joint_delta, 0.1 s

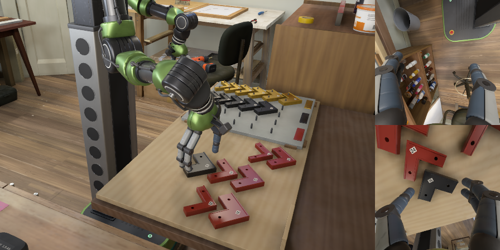R joints 33 9 94 41 -108 89, 470 -394 951, 0 0 -100, -35 -94 0, 94, tips 0 -56 146, 12 55 147, -12 55 147. L joints -11 -51 133 1 -106 -3, 136 201 917, 26 -10 -96, -94 22 -27, 126, tips 0 75 145, 12 -74 147, -12 -74 147. Torso joints 762. Base. Camera 713 -1052 1420, -35 81 -48, 91 41 3

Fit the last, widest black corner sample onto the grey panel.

R501501494496504494501t500500500i500501500m500500500 L499500500500500501500 B500500500
